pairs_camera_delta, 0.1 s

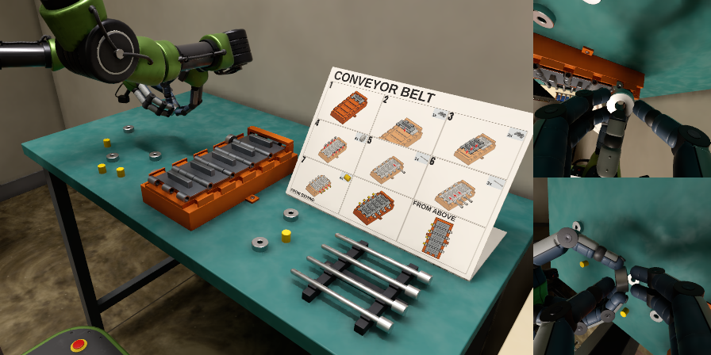R -233 -186 1134, -45 64 63, 83 56 3, 17, tips 0 -17 146, 12 18 147, -12 16 147. L -248 -184 1144, 76 64 4, 30 -41 86, 23, tips 0 20 144, 12 -21 146, -12 -19 145. Base. Camera 1379, 0 -87 -50

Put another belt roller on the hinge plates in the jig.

R: position x=-1 y=+2 z=+1 rotation rx=+0.0 ry=+0.1 rz=-0.1 grip=-7 thumb thumb_x=+0 thumb_y=+4 thumb_z=+0 index index_x=+0 index_y=-5 index_z=+0 middle middle_x=+0 middle_y=-4 middle_z=+0 | L: position x=+0 y=+0 z=+0 grip=-15 thumb thumb_x=+0 thumb_y=-11 thumb_z=-4 index index_x=+0 index_y=+11 index_z=-3 middle middle_x=+0 middle_y=+7 middle_z=-3 | base forward=+0 left=+0 turn_left=+0.0
